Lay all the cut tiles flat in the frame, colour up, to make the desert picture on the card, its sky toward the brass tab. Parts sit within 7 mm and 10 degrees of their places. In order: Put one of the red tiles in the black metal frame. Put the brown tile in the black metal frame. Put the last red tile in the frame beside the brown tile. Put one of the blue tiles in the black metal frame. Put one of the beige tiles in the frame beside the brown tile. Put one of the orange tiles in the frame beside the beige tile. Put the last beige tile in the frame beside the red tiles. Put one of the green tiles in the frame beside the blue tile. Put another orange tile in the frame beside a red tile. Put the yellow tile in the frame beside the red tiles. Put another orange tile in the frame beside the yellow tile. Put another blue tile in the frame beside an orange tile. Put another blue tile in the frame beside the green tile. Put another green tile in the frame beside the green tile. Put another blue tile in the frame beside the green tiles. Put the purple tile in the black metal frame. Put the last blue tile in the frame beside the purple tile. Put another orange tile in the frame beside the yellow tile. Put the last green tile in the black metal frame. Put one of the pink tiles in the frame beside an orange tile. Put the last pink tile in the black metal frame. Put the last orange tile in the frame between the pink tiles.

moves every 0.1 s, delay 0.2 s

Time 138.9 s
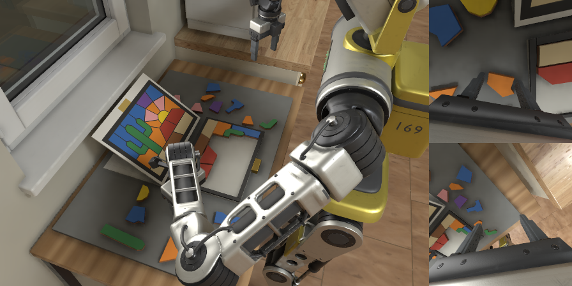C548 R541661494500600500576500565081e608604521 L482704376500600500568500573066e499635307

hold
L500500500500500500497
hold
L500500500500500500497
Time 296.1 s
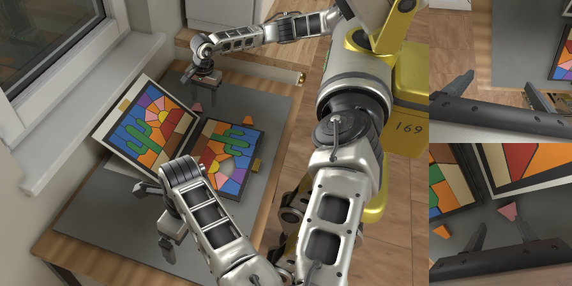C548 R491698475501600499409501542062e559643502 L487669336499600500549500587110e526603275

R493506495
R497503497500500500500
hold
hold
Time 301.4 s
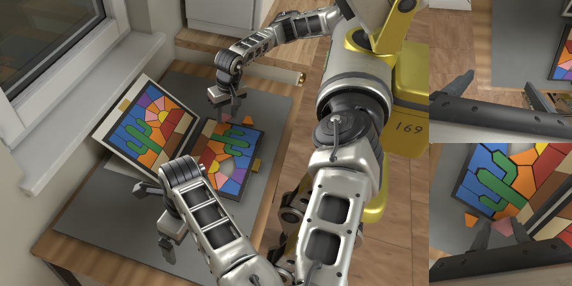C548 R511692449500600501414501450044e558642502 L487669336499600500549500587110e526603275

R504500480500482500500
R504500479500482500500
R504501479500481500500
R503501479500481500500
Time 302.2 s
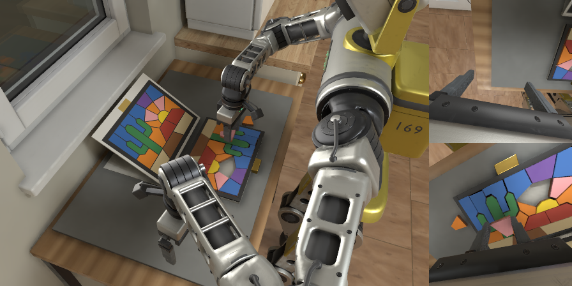C548 R515693431500600500454501411044e549644494 L487669336499600500549500587110e526603275

R500504476500483500500
R499504479500486500500
R499504483500490500500
R499506485499494500500
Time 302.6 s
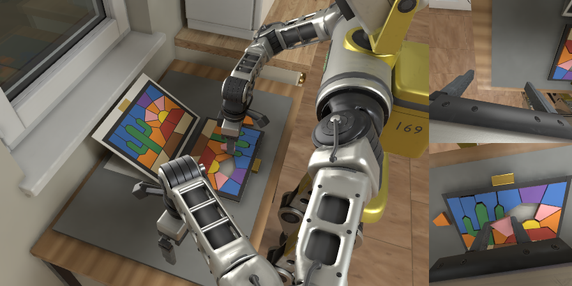C548 R515694421500600501479501402044e543644487 L487669336499600500549500587110e526603275

R498508486
R499508490
R499506495
R500504498
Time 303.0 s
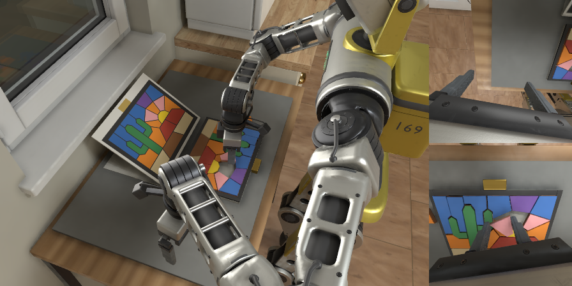C548 R514697414501600500490500401044e540646481 L487669336499600500549500587110e526603275

hold
hold
hold
hold
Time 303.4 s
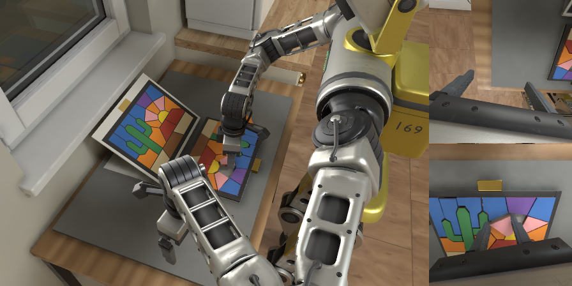C548 R514699412500600500489500401044e540646480 L487669336499600500549500587110e526603275

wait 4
R499500501501500500500
hold
R500501500
hold
R500501500
R500501500
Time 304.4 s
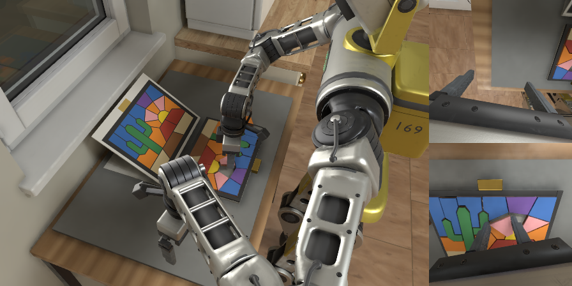C548 R514699413500600501489501401044e540646480 L487669336499600500549500587110e526603275

R500501500
hold
hold
hold
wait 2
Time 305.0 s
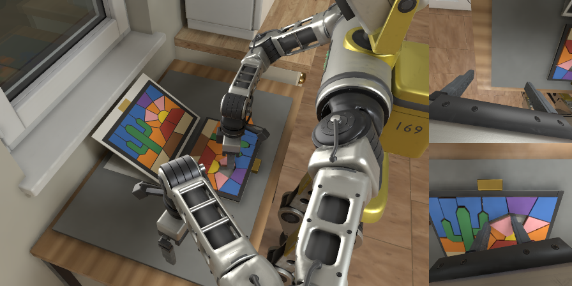C548 R514699413500600501489501401044e540646479 L487669336499600500549500587110e526603275

hold
R500501500
hold
R500502500
R499502499
R499502499
R500501500
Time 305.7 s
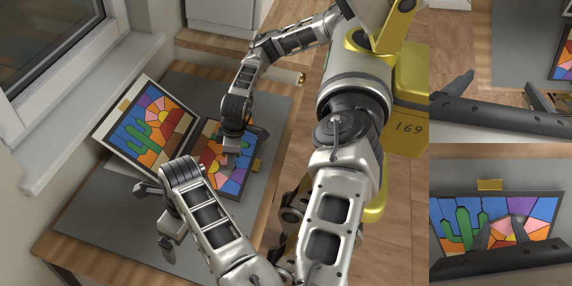C548 R514700413500600501489501401044e540647479 L487669336499600500549500587110e526603275

hold
R500501501
R500501501
R501500502
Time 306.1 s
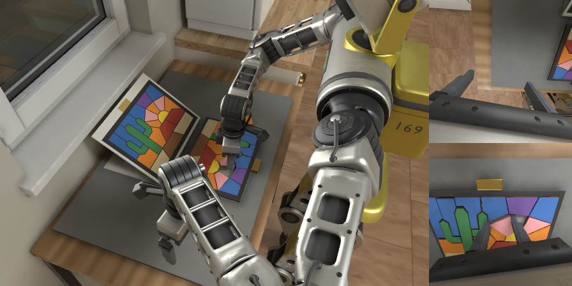C548 R514700413500600501489501401044e540647479 L487669336499600500549500587110e526603275

hold
R501499501
R501500501
hold
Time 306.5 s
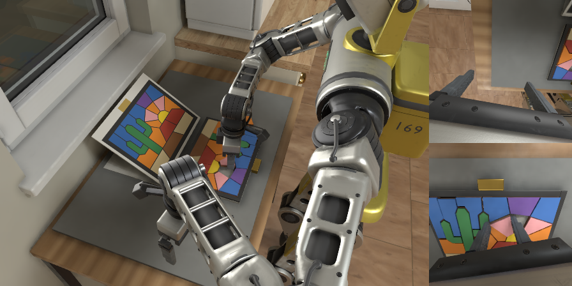C548 R514701413500600501489501401044e541647480 L487669336499600500549500587110e526603275

R500500500
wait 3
R501500500
hold
hold
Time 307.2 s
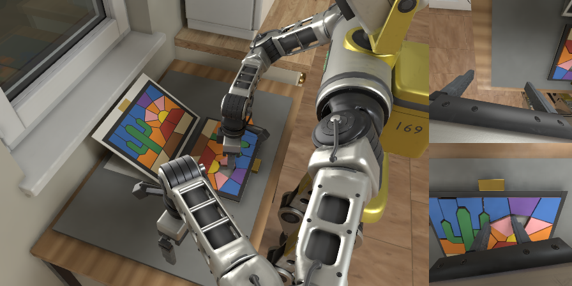C548 R514700413500600501489501401044e541647480 L487669336499600500549500587110e526603275

hold
R500500500500499500515
R500500500500499500507
hold
hold
